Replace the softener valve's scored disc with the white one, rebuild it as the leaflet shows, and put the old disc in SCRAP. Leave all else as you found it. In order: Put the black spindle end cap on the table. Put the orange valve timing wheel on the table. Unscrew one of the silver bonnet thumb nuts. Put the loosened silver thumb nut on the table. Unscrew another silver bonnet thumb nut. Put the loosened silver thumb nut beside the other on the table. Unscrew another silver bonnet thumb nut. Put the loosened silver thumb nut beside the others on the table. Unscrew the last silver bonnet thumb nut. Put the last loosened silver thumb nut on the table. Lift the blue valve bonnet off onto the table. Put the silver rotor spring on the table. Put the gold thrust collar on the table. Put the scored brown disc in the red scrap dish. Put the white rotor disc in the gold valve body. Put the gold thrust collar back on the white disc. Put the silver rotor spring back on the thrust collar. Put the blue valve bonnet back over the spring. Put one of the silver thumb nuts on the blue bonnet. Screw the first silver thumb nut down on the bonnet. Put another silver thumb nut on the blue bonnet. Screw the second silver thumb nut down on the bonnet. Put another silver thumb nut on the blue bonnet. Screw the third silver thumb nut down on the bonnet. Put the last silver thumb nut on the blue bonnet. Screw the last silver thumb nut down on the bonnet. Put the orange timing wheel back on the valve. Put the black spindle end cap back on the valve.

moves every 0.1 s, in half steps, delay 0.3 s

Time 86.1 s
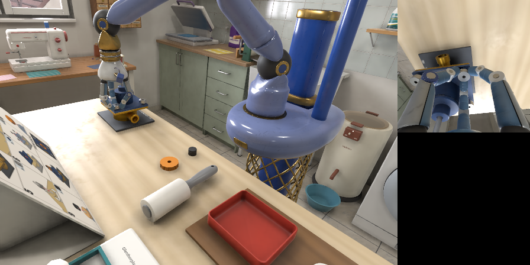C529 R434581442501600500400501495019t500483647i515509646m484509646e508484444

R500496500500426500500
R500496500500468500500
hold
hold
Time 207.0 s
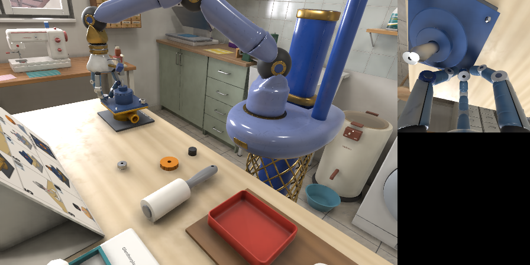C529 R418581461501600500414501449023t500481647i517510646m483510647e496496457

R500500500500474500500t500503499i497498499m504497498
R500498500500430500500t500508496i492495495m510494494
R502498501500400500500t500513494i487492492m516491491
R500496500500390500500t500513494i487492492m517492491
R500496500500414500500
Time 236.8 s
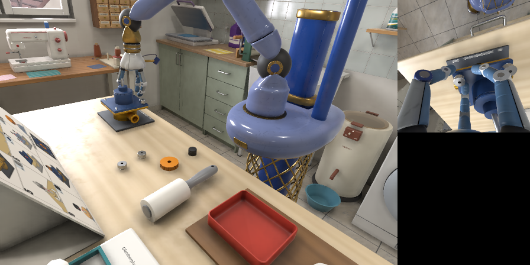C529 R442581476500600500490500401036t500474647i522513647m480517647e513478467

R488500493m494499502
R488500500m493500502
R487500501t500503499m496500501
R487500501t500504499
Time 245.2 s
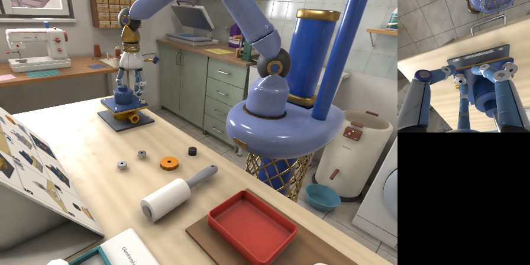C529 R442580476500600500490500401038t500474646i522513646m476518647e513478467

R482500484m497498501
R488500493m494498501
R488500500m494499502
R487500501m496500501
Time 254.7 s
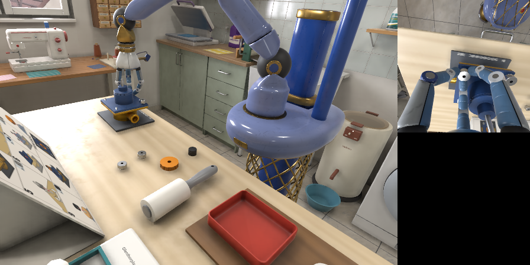C529 R438581477500600500531500405019t500483646i516509647m484508646e510482471

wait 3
Rt500506497i490494495m510496495
Rt500501499i498499499m502499499
Rt500499500i501500500m499500500
Rt500499500i501501500m499501500
Rt500498500i502501500m499501500
Rt500498500m498502500
Rt500496500i503502500m497502500
Rt500497500i503502500m497502500
hold
Rt500499500i501500499m499501500
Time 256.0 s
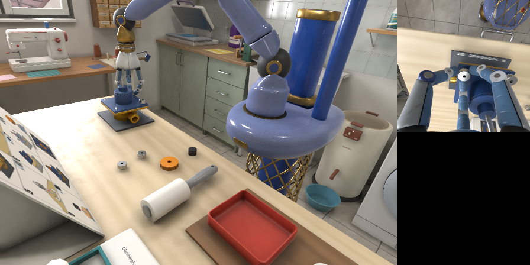C529 R438581477500600500531500405026t500479646i519511647m481510647e510482471

R500498500500516500500t500499500
R500498500500560500500m500501500
R500500500500596500500
R500500500500610500500
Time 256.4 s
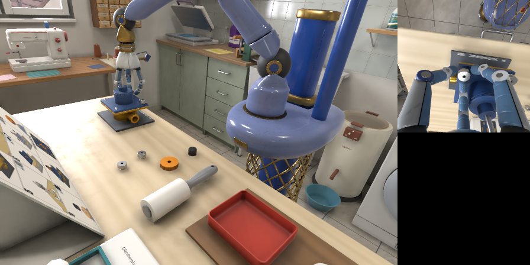C529 R438581477500600500527500404031t500477646i521512647m479511647e510482471

R500500500500594500500
R500500500500552500500t500499501
hold
R500500500500502500500
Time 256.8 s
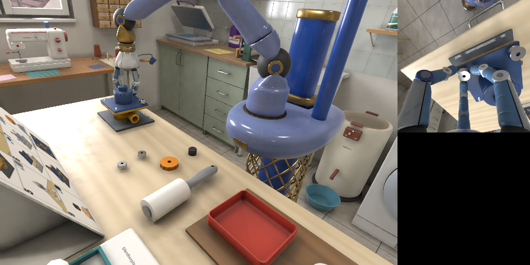C529 R438581477500600500453500412031t500477646i521512646m479512647e509481466

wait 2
Rt500505500i497498500m504498500
Rt500506500i496498500m505497500
Rt500506500
Rt500506500i496498500m505497500
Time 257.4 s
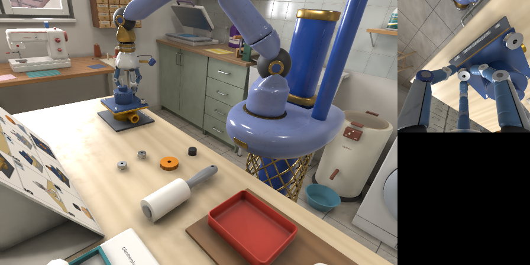C529 R438581477500600500450500413032t500476647i521512646m479512647e509481465

Rt500501499i496498500m505497500
R500500500t500503499i498499500m502499499
Rt500507496i493496496m508496495
Rt500512495i488493493m513493492
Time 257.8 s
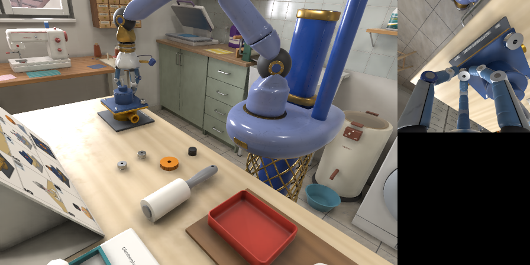C529 R438581477500600500451500413021t500481647i517510647m485509648e509481465

R500500500500482500500t500514493i485491491m515491491
R500498500500440500500t500513494i486491492
R500496500500404500500
R502496501500390500500
R502494501500406500500m515493492
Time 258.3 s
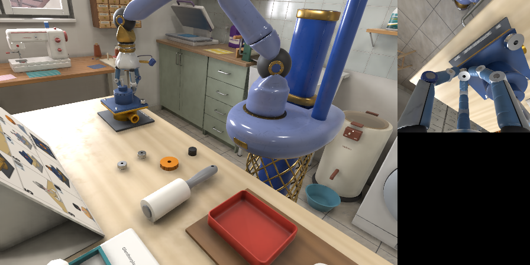C529 R437581477500600500460500408019t500483646i515510646m485508646e509482467

R502494501500448500500
hold
Ri487489492
hold
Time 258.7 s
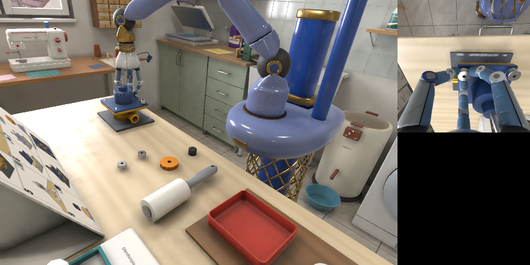C529 R438581477500600500529500404019t500483646i515510646m485508646e510482471

hold
R502498501500500500500
hold
R502498501
hold
Ri488488492
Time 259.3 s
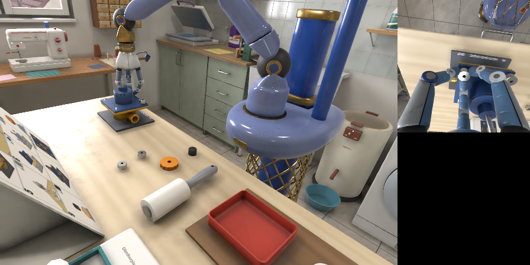C529 R438581477500600500531500405019t500483646i515510646m485508646e510482471

hold
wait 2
Rt500509496i490491494m512494494
Rt500504499i496496498m505498498
Rt500499500i501500500m499500500
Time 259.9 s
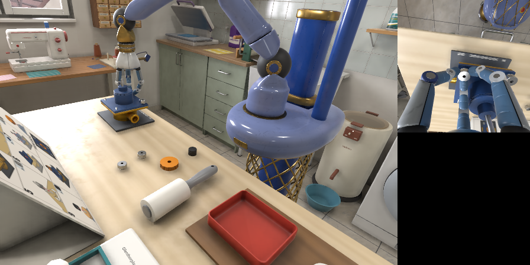C529 R438581477500600500531500405022t500482647i517511646m484509647e510482471

Rt500499500i501501500m499501500
R500500500t500498500i502501500m499501500
Rt500498500i502501500m499501500
Rt500496500i503502500m497502500
Ri502501500
Rt500497500i501500500
Ri501500500m498501500
R500500500500504500500
R500498500500542500500i501500500
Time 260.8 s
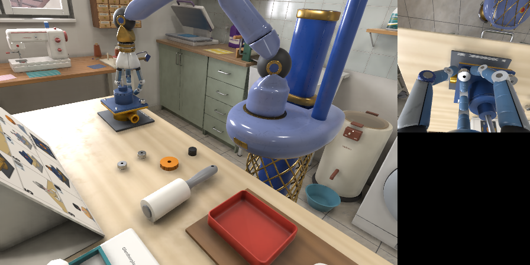C529 R438581477500600500531500405030t500477647i520512646m481512647e510482471

R502498501500584500500
R502498501500606500500
R500500500500606500500
R500500500500570500500
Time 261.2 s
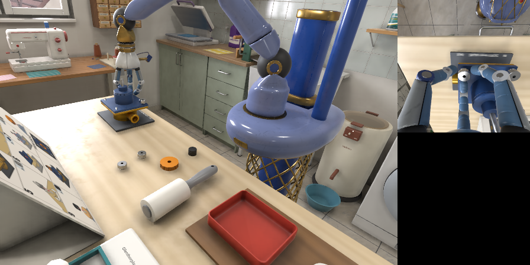C529 R438581477500600500500500400031t500477647i521512646m479512647e510481469

R500500500500528500500
hold
hold
Rt500503500i498499500m503498500
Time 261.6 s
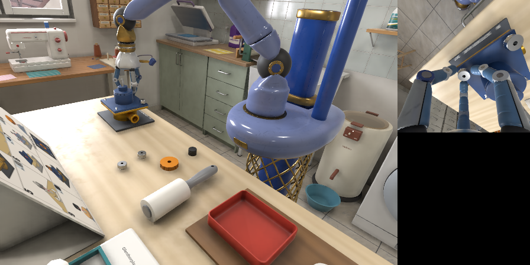C529 R438581477500600500450500413032t500477647i521512646m479512647e510481465

Rt500506500i496497500m505497500
hold
Rt500506500i496497500m505497500
Rt500501500i496498500m505497500
Rt500503498i497498498m504498498
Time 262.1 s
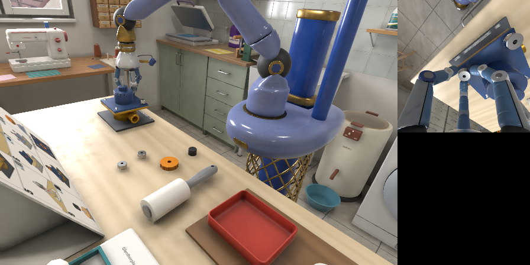C529 R438581477500600500451500413023t500481647i518510647m483510647e509481465

Rt500508496i491495495m509494494
Rt500513494i486492492m514492491
R500500500500494500500t500513494i485492492m515491491
R500498500500458500500
R500496500500416500500i486492493
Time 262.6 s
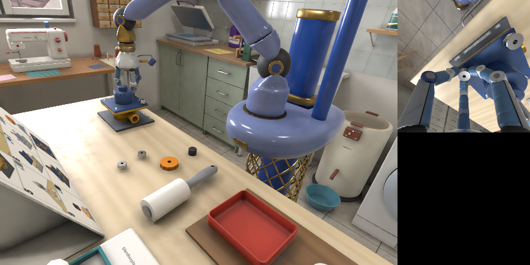C529 R438581477500600500451500413020t500483647i516509646m485509646e509481465

R500496500500394500500i487491493
R500496500500394500500i488490493
R500496500500430500500
R500496500500472500500
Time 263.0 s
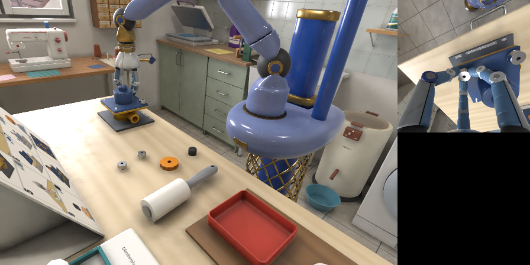C529 R438581477500600500500500400019t500483646i515511646m484508646e510482469

hold
hold
Ri487490492m515493492
hold
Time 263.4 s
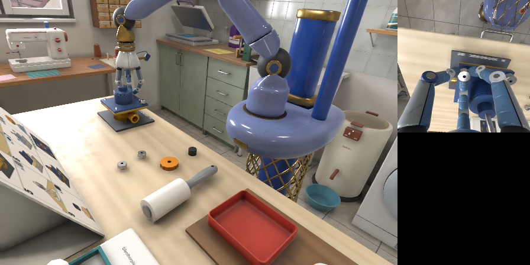C529 R438580477500600501531500405019t500483646i516510646m485508646e510482471

hold
R500494500
R500490500
R500484500
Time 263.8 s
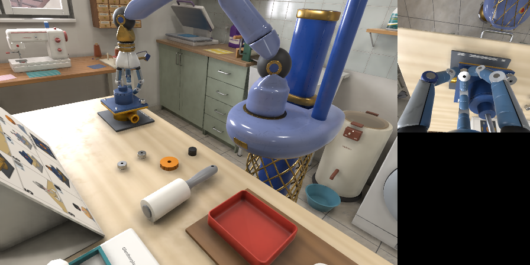C529 R438580477500600500531500405019t500483646i516509646m485510646e510482471

R500476500t500508496i491494495m509493495
R503464499
R503456499i490495495
R500448500
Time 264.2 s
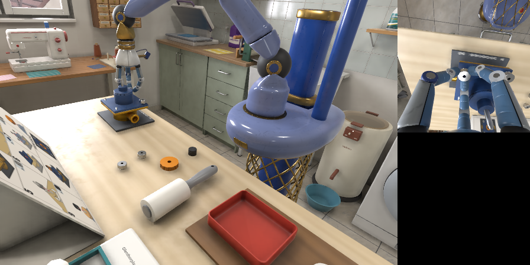C529 R438577477500600500531500405019t500483646i517508646m486510646e511481471

R501442498500500500500
R507436488
R516440475
R526462455500506500500
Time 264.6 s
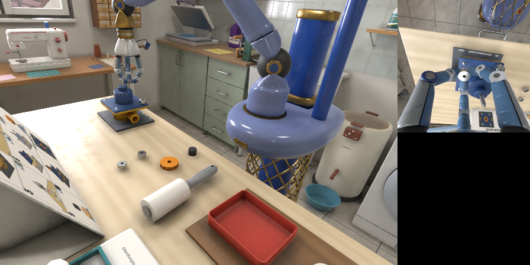C529 R438566477500600501531501405019t500483646i517509646m485509646e515478470

R534488439500512500500t500510496i489494495m510492495
R539502430500514500500i488494494m510492494
R539504427498514499500t500511495i488493494m511491494
R539504430498514499500t500512495i486492493m513491493
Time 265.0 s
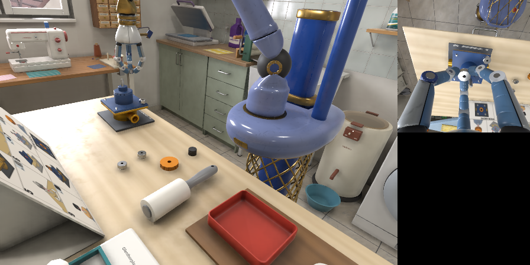C529 R443558468499600501527501404019t500483646i516509646m485509646e521472465

R541504431501514498500t500512494m514491492
R541504431501514498500
R541506431498514499500
R540514433498514499500
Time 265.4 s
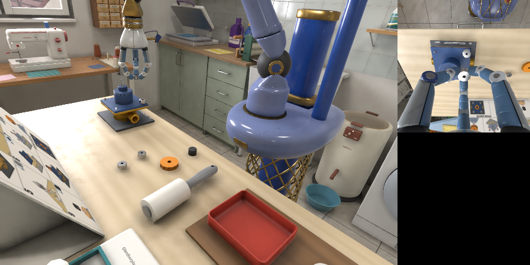C529 R451559453499600501516501401019t500483646i516509646m485509646e528468460

R539520435498514499500
R536526435500514500500
R537532438500514500500
R536540440498512499500
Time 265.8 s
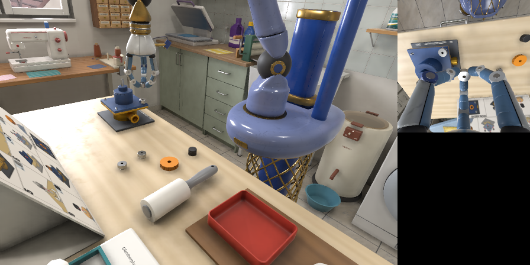C529 R460562438500600501506501400019t500483646i516509646m485509646e533466455

R534544443498512499500
R534546443500514500500
R531546444500514500500
R530548445498514499500
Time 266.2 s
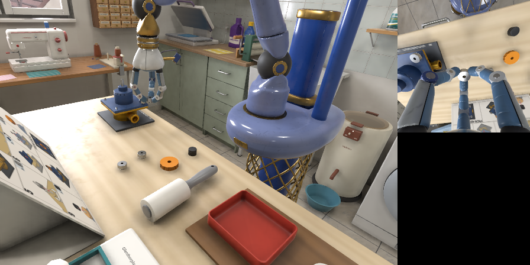C529 R468570425500600501496501400019t500483646i516509646m485509646e533466451

R528550452498512499500
R522552464500510500500
R517554477500508500500
R507550488
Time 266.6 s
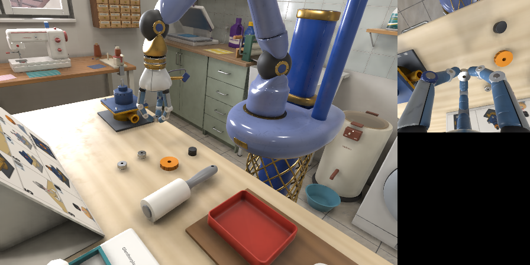C529 R474581414500600501486501401019t500483646i516509646m485509646e529468445

R502546497
R501536498
R500528500i487491493m514490492
R500518500
